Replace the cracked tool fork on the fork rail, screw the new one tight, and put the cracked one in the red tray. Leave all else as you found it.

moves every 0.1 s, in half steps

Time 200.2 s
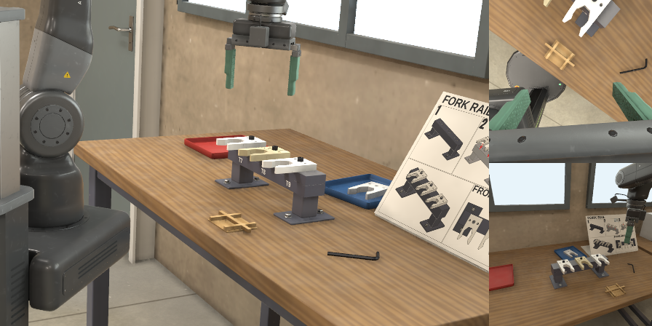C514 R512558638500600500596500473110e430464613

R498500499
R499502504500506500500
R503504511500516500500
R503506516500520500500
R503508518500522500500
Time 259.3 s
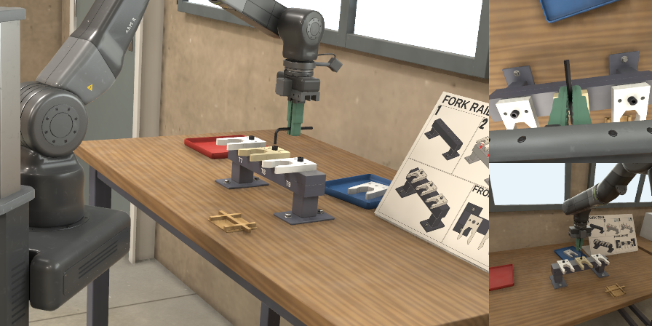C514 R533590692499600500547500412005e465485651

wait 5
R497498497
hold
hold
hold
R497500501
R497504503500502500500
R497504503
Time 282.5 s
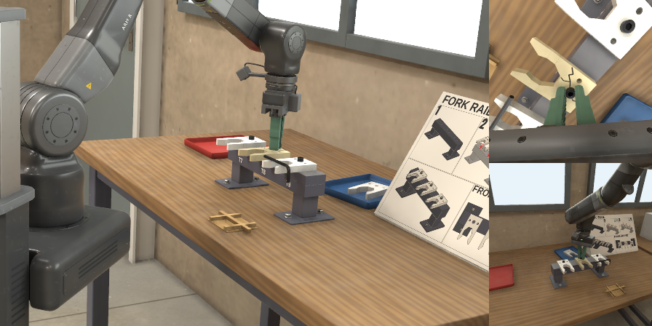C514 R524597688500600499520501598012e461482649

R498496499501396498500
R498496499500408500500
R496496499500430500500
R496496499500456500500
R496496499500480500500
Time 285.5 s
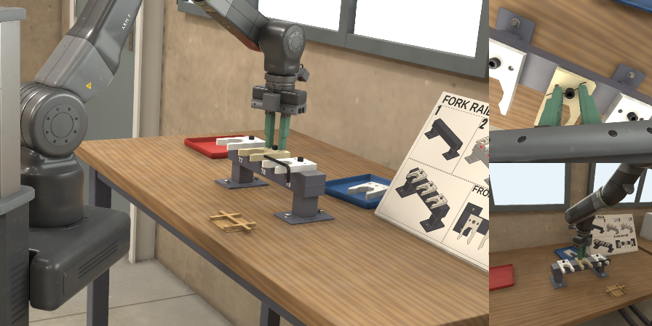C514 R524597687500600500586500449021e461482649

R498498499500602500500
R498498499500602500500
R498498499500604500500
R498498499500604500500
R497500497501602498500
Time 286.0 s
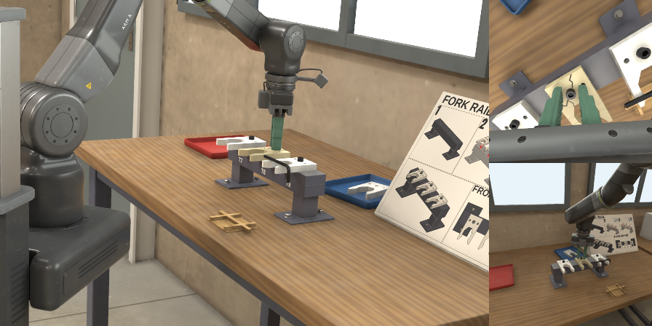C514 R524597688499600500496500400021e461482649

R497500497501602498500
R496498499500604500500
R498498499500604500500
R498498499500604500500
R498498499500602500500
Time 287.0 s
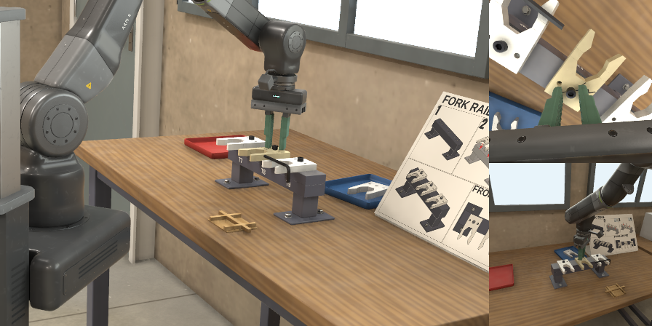C514 R524597688500600500407500538021e461482649

R498498499501558498500
R498498499501532498500
R496498499
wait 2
R496498499500500500479
hold
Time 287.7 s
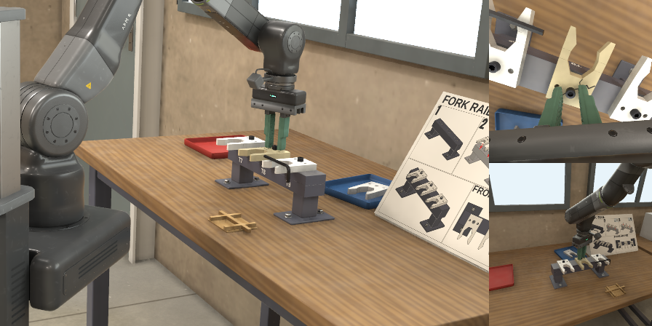C514 R523597688501600500417500556021e461482649

hold
R499498497
hold
hold
R498498499500496500500
R498498499500478500500
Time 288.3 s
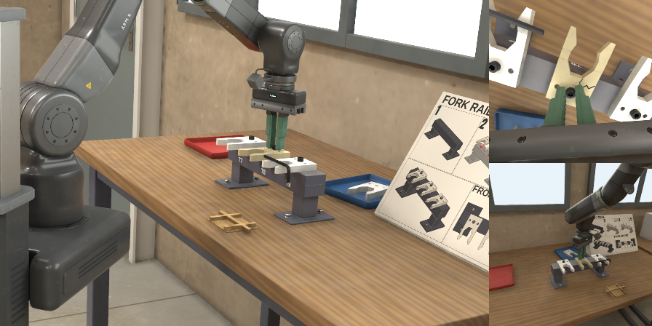C514 R523597688500600500416500555012e461482649

R498498499500456500500
R498498499500428500500
R499498497500408500500
R499498497500398500500
R499498497500396500500
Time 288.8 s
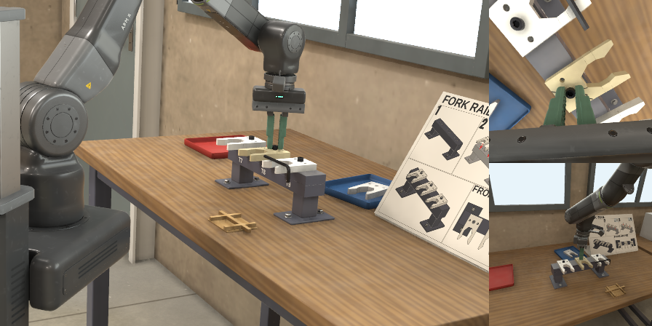C514 R523597688500600500401500488012e461482649

R499498497500398500500
R499498497500398500500
R499498497500396500500
R499498497500396500500
R499498497500398500500
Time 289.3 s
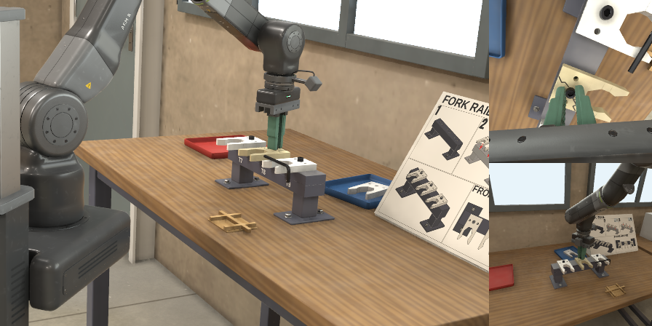C514 R523597688500600500455500411012e461482649

R499498497500398500500
R499498497500396500500
R499498497500396500500
R499498497500398500500
R499496497500398500500
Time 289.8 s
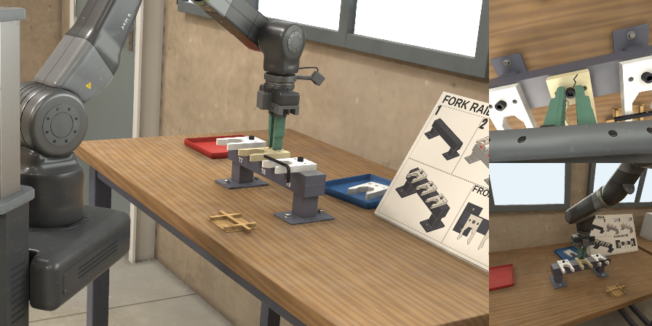C514 R523597687499600500548500412012e461482649

R499498497500396500500
R499498497500396500500
R499498497500398500500
R499498497500398500500
R498498499501396498500
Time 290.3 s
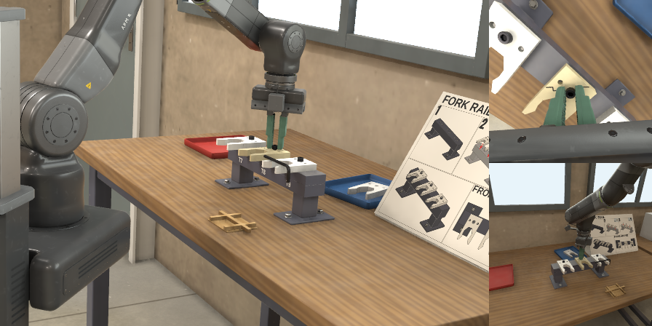C514 R524597687499600499598501481012e461482649

R498498499501396498500
R498498499500396500500
R498496499500398500500
R498496499500398500500
R498496499500396500500
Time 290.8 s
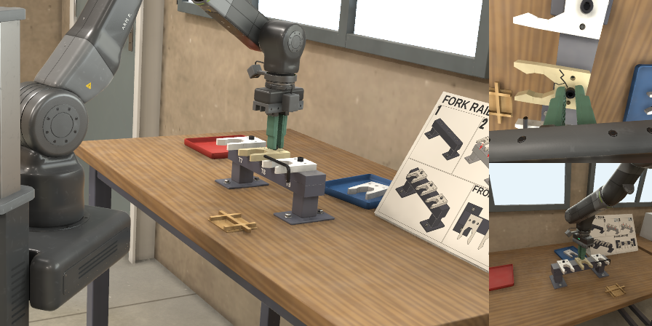C514 R524597688500600499571501571012e461482649

R498496499500396500500
R497496501500396500500
R497496501502398501500
R497496501502402501500
R498496499503418499500
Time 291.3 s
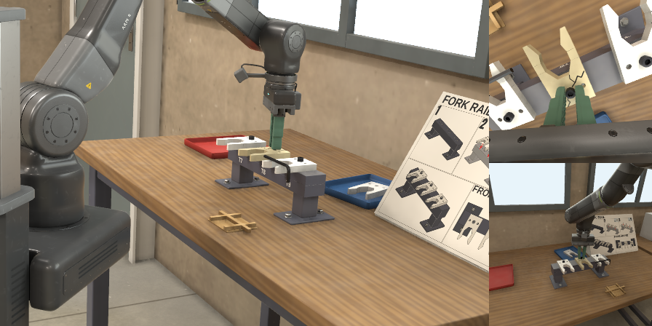C514 R524597688500600499472501596012e461482649

R498496499503440499500
R498496499500468500500
R498496499500490500500
hold
hold
R498496499500500500514
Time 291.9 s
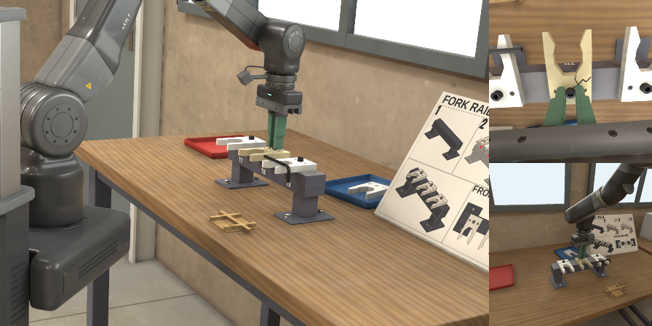C514 R524596688500600500446500584012e461482649

R498496499501500498509
hold
hold
R499498497500512500500
R499498497500534500500
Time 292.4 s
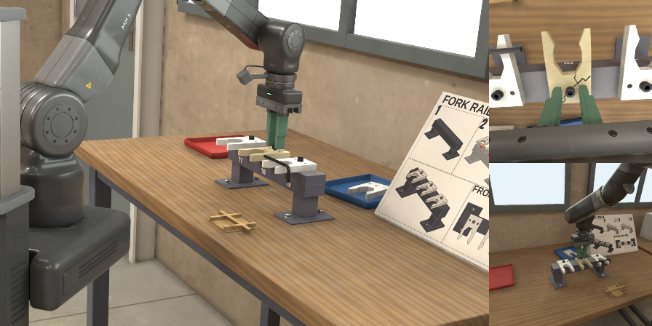C514 R524596688501600500447501585022e461482649

R498500499500558500500
R496500499500582500500
R496498499500598500500
R496498499500604500500
R498498499500604500500
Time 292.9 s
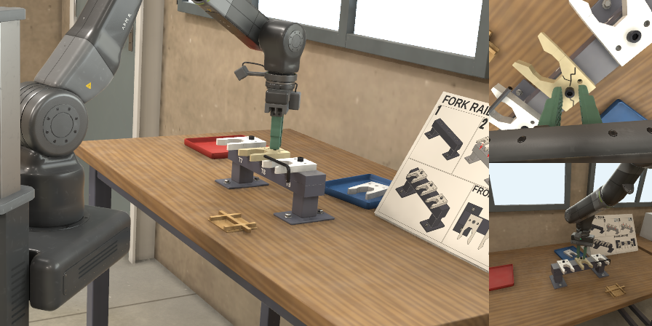C514 R524596688500600499515501599021e461482649

R499498497500602500500
R499498497501602498500
R497498497501604498500
R496498499500604500500
R496498499500604500500
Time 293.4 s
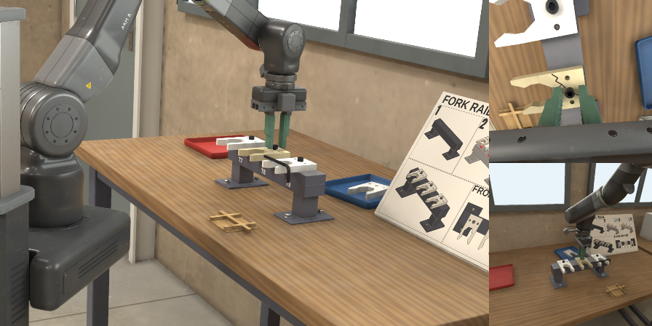C514 R524596688500600499594500534021e461482649

R498500499500602500500
R497500497500602500500
R497500497500604500500
R496498499500604500500
R498498499500602500500
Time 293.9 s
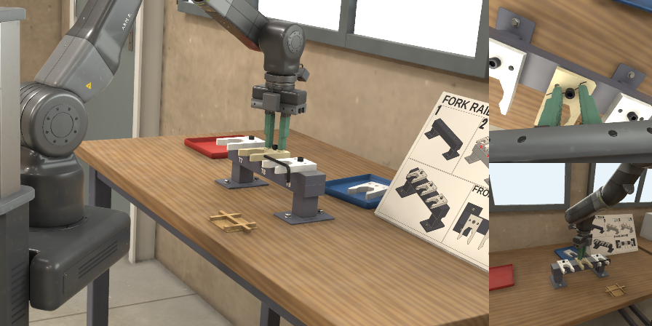C514 R524597687499600499581500441021e461482649

R498498499500602500500
R498498499500604500500
R496498499501604498500
R496498499501604498500
R499498497500602500500
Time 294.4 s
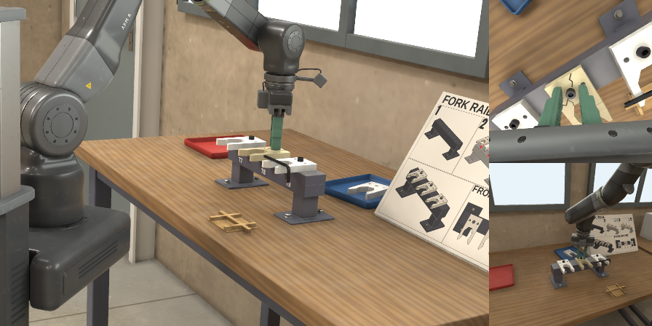C514 R523597688500600500496500400021e461482649

R499500497500602500500
R498500499500604500500
R496498499500604500500
R497498497501602498500
R497498497501602498500
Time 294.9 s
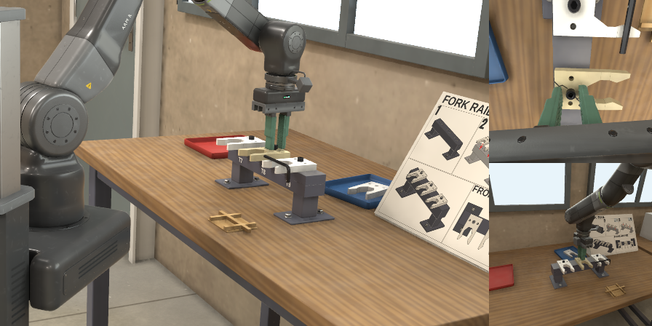C514 R523597688499600500421500439021e461482649

R496498499500604500500
R498498499500604500500
R498500499501602498500
R499500497501592498500
R496498499500572500500
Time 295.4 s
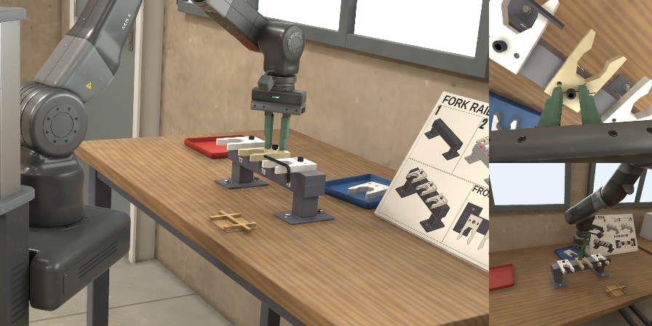C514 R524597688500600500405500530021e461482649

R496498499500544500500
R498498499500518500500
hold
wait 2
R496498499500500500479
hold
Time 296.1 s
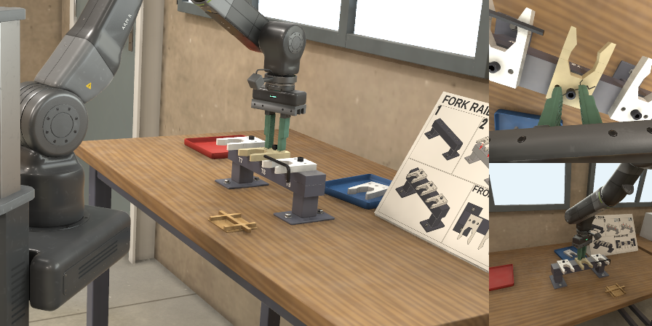C514 R523597688500600500417500556021e461482649

hold
hold
hold
hold
R499498497501488498500
R499498497501468498500
